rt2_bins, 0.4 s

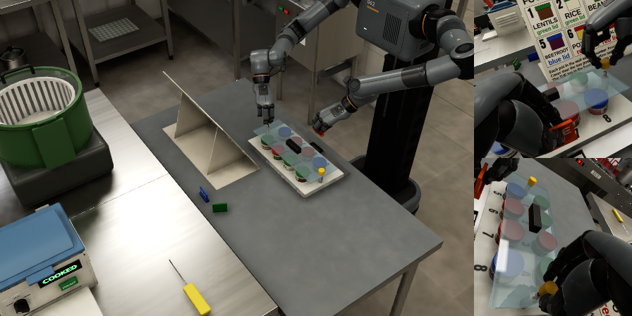R 615 -75 110, 1 2 -100, 52 86 2, 13, tips 17 31 123, 25 62 124, 6 60 124, -14 43 56. L 506 93 124, 3 -39 -92, -99 9 -7, 0, tips 16 -38 123, 24 -55 125, 6 -54 125, -14 -43 56. Base. Camera 1578 1130 1349, -41 -60 -68, -81 58 -3

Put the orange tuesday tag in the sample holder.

0 129 128 122 129 127 128 255 128 127 128 128 129 129 128 128 128 128 128 128 129 125 107 128 128 128 255 128 128 128 128 128 128 128 128 128 128 128 128 128 128 128
